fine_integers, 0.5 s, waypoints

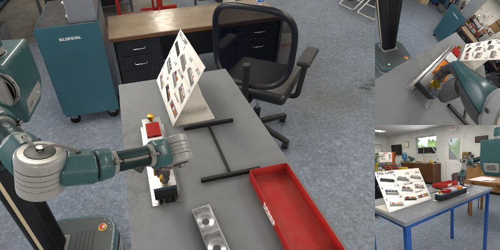R 515 -211 94, 1 1 -100, -37 93 0, 19, tips 15 31 124, 24 65 125, 6 65 124, -10 42 56, -22 42 51. Base. Camera 569 -887 828, 4 78 -62, 99 -9 -5
51478,-21056,9411,-5961,30743,65,1886,1543,3103,12354,2431,6511,12512,584,6468,12441,-1004,4242,5578,-2194,4201,5065,0,0,0

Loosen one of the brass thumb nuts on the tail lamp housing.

51496,-20857,9411,-21968,22462,66,423,1853,6212,11040,2158,4926,11985,528,5069,11828,-963,4123,5663,-2096,4024,5214,-36,-9,6
